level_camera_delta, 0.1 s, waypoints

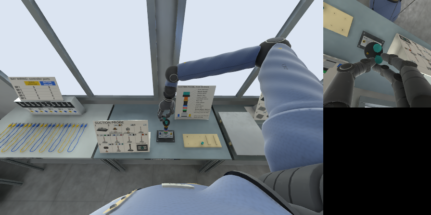R 20 670 493, -12 99 -7, -93 -13 -35, 0, tips 0 -14 175, 15 18 179, -15 -3 172. Base. Head -9 48. Camera 948, 0 75 66, 100 0 0

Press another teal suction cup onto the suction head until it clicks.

R500510500500500500500t500518492i500471486m500494496 B500500500 E501500
